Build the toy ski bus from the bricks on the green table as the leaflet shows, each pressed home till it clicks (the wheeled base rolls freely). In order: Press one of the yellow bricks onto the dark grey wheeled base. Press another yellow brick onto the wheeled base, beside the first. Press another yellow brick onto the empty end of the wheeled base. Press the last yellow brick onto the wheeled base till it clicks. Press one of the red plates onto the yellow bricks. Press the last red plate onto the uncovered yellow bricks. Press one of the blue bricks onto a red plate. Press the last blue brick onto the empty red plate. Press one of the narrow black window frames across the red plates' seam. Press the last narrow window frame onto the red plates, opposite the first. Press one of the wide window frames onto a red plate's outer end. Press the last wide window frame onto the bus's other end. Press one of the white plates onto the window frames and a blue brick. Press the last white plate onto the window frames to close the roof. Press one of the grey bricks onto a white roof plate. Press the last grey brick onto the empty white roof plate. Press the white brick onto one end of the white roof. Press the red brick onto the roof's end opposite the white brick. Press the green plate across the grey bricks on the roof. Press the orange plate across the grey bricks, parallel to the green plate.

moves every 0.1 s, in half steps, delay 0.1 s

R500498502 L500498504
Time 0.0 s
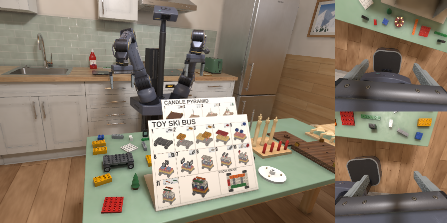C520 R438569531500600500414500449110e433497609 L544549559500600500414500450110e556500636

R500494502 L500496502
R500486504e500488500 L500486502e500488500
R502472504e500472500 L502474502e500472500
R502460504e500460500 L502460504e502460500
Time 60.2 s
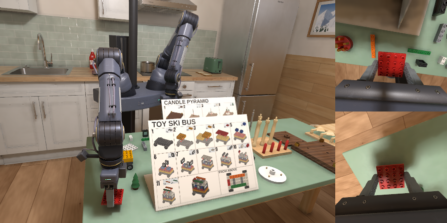C520 R461619378500600499490501600063e445516441 L508602510500600501408500461063e526473541

R494390518500494500500
R487396546500492500500
R478426581502492500500
R467464605502494500500
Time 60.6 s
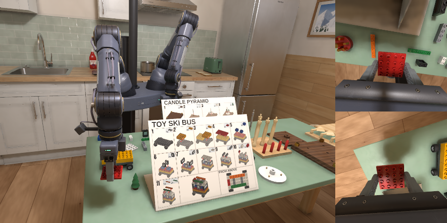C520 R459600387500600499485501599063e442495449 L508602510500600501408500461063e526473541

R457488623500494500500 L500498502
R453498633500492500500
R455500635502492500500
R461508629502494500500
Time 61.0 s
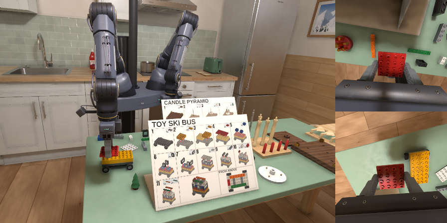C520 R449598414501600499480501598063e435477460 L508602510500600500408500461063e526473541

R467522617500494500500
R480550577500494500500
R489576538502494502500
R496572516
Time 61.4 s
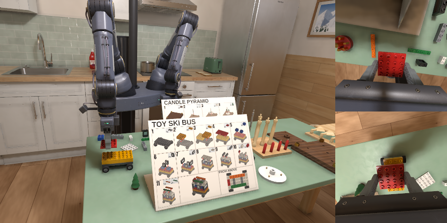C520 R444609431500600499475501597063e435478460 L508602511500600500408500461063e526473541

R500544508
R500520506
hold
hold
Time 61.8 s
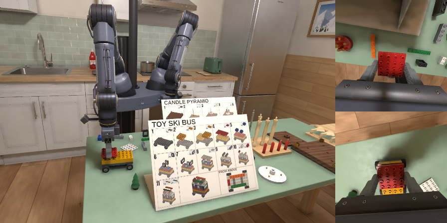C520 R444615432500600500475500597063e436482456 L508602510500600500408500461063e526473541

hold
R502502502
R504508502
R504510502
R502508502
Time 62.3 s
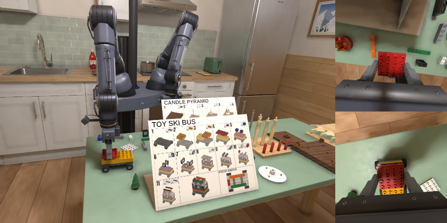C520 R445617432500600500475500597063e437484455 L508602510500600500408500461063e526473541

R500504502
R500504502
R500504502
R500504502500500498500
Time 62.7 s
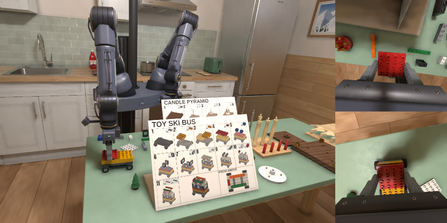C520 R445618432500600500475500597063e438484455 L508602511500600500408500461063e526473541

hold
hold
Re490504494
R500500502 Le508502502
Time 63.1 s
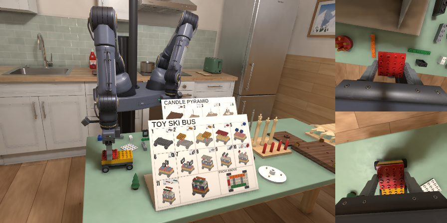C520 R445618431500600500475500597063e437484455 L509602511500600500408500461063e526473541

R500496502
R500494502
R498496502
R498500502
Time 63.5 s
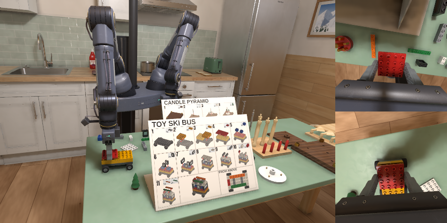C520 R445617431500600500475500597063e436484455 L509602510500600500408500461063e527474541

R500506502
hold
hold
hold
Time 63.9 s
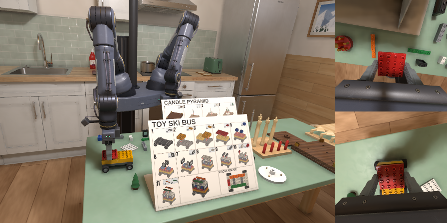C520 R445618431500600500475500597063e436484455 L508602511500600500408500461063e527473541

hold
R500500502
R500496502
R498496502
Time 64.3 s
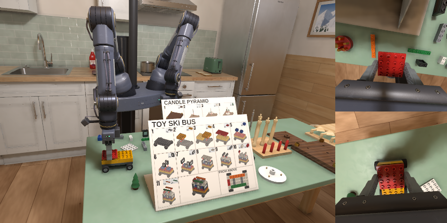C520 R445618431500600500475500597063e436484455 L509602510500600500408500461063e527474541

hold
R498502502
R500506502
R500506502
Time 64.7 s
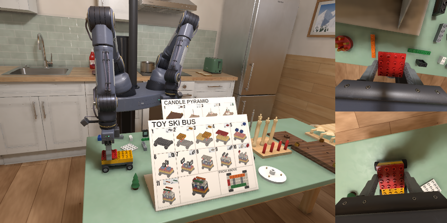C520 R444618431500600500475500597063e436484454 L508602510500600500408500461063e527473541

hold
R500504502
hold
hold
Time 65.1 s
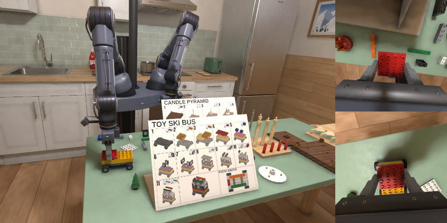C520 R444618431500600500475500597063e436484454 L509602510500600500408500461063e527474541

R500504502500498500514
R500504502500498500508
hold
hold
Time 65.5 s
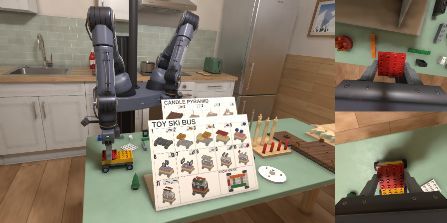C520 R444618431500600500475500597063e436485454 L509602511500600500408500461063e527474541

hold
R500492504
R500480504
R502476502
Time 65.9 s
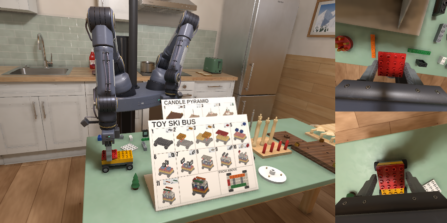C520 R444617432500600500475500597071e435484455 L508602510500600500408500461063e527473541

R502480500
R502490502500500502500
hold
hold
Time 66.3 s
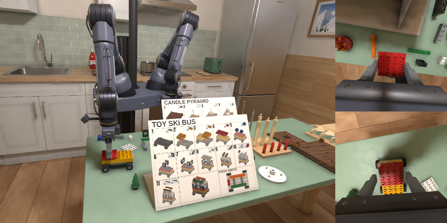C520 R445615431500600500474500597071e436482457 L508602510500600500408500461063e527473541

R500498502498500500467
hold
hold
hold
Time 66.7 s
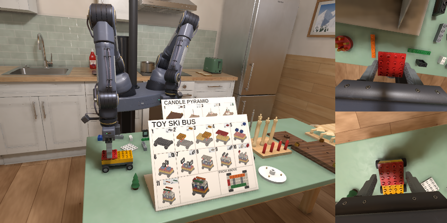C520 R445615431500600499474500597061e436482457 L508602510500600500408500461063e527473541

hold
hold
hold
R500502502
R498510502
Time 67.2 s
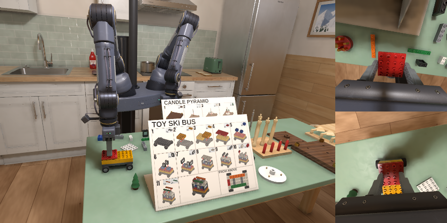C520 R445615431500600499474500597038e436482456 L508602510500600500408500461063e527473541

R498516502
R500522504
R500530504
R498538504
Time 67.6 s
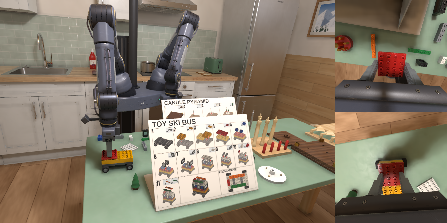C520 R445616431500600499474501597038e437483456 L508602511500600500408500461063e527474541

R496542504
R496540502
hold
hold
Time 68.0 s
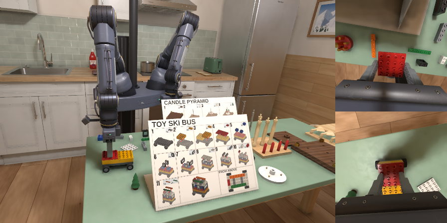C520 R445616431500600500474500597038e437484455 L509602511500600500408500461063e527474541

R494528502
R494506502
R494494502
R498488502
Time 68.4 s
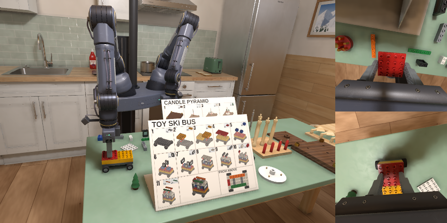C520 R445616431500600500474500597038e436483456 L509602510500600501408500461063e527474541

R500486504
hold
hold
hold
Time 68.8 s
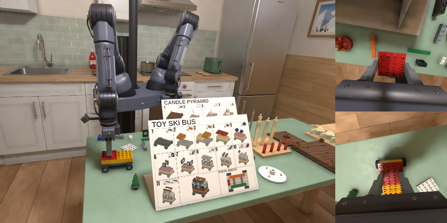C520 R444615431500600499474500597038e436482457 L508602510500600500408500461063e527473541

R502478502500498500500 L502480502500512500500
R504458504500490500512 L506458504500526500500
R518442516500468500500 L516432508498544500500
R533440527500450500500 L526416511500558500500
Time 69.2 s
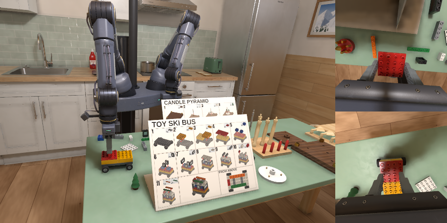C520 R445609432500600500468500595038e435476462 L509596511500600500403500474063e531470550

R543456535500446500500 L548416519500564500500
R545476537500450500500 L569422526500566500500
R537492531502462500500 L581442534500566500500
R525498519500476500500 L585458536500566500500
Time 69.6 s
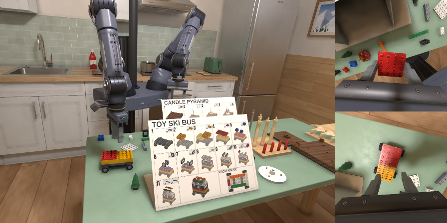C520 R454601439500600499435500576050e436471467 L521578515500600500402500522063e541465571

R510500512500488500500e498502498 L581476534502558500500
L571488530500550500500
L553496523500538500500
L536498517500526498500
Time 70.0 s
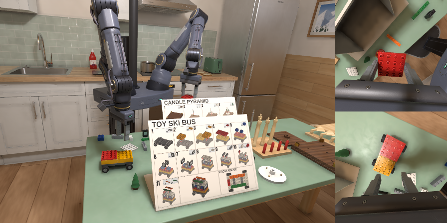C520 R456601441500600500429500571050e435471467 L538574522499600500419500559063e546465583

L516498510500512498500
hold
hold
hold
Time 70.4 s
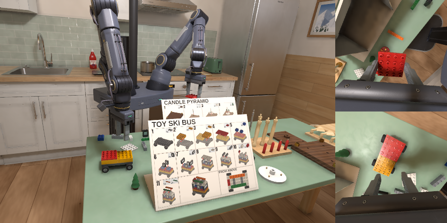C520 R456601441500600500430500571050e435471467 L541573523500600500424500565063e546465584

hold
L500500502
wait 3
B496501496
B484502483
B468505468
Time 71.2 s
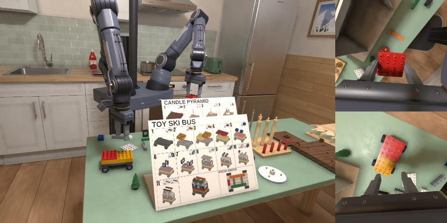C520 R455601441500600500430500572050e432471470 L540574523500600500425500566063e545465584

B458507458
B458508457
R502500500 B467506465
B482503481
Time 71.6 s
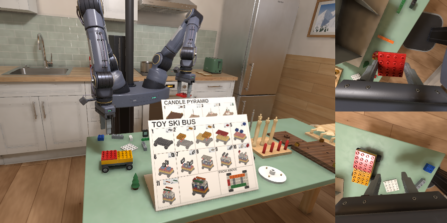C520 R429601457500600499439501579050e411471487 L524573528500600499433501575063e537465587

B494499489
B500496483
B499493468
B497490453
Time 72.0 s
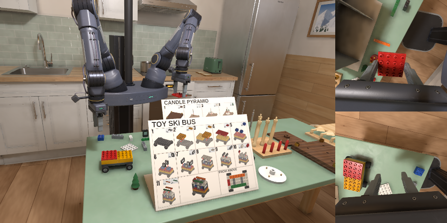C520 R421601459500600500444500583050e403471489 L520574525500600500438500578063e535466582

B496487441
B495485433
B495485431
B495485430
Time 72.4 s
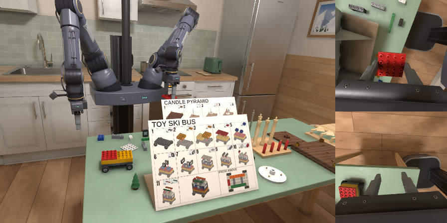C520 R397601462500600500457500590050e386471494 L504573512500600500450500587063e529465568

B496486434
B496488442
B497490451
B498493467
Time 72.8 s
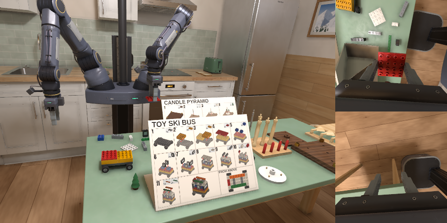C520 R365601473500600500477500597050e359471507 L480574498500600500470500595063e515465546

B499496482
hold
hold
hold
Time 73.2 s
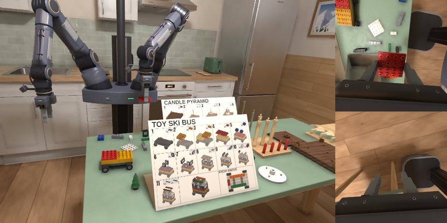C520 R358601476500600500482500598050e356471510 L475574496500600500475500597063e513465544

hold
R502498504 L498498498
R520498507 L495500480
R542498513 L489502456
